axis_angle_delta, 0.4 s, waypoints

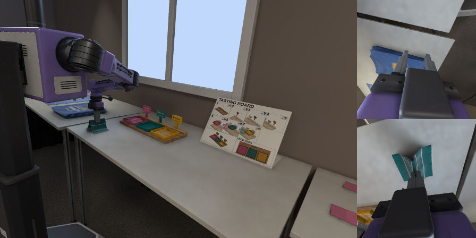R 411 114 65, 0 0 -100, 26 97 0, 3. L 445 323 171, 14 -3 -99, -96 25 -14, 44. Base. Camera -434 -860 473, 86 41 -29, 45 -89 8

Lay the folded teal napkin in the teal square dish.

right position: 1.1 -1.0 6.0; rotation: -0.02 -0.26 -0.97 6.1; gripper: 0.2
left position: 0.0 0.0 0.0
base: 0.0 0.0 0.0
